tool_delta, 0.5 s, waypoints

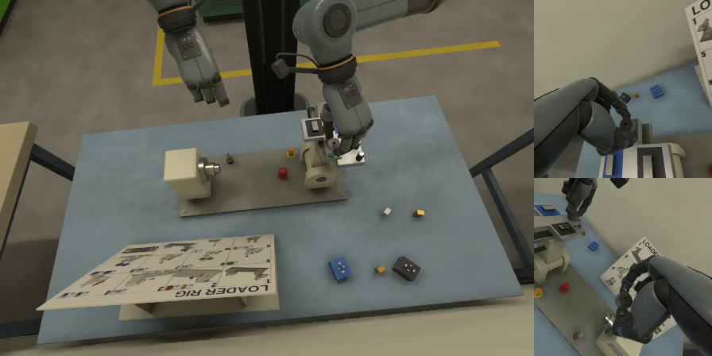R -132 431 374, 0 100 0, 35 0 -94, 10, tips 17 28 108, 25 63 109, 6 45 64, -14 43 56. L 116 473 281, 0 100 -1, -51 1 86, 10, tips 17 -27 123, 25 -64 125, 6 -44 74, -13 -40 66. Base. Camera 752, -5 92 40, 100 5 0

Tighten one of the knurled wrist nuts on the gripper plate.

R500500500501500500490t501505498i500495498m500500500r500500500 L501499500500500559490t501494498i500504499m500500495r500500495 B500500500
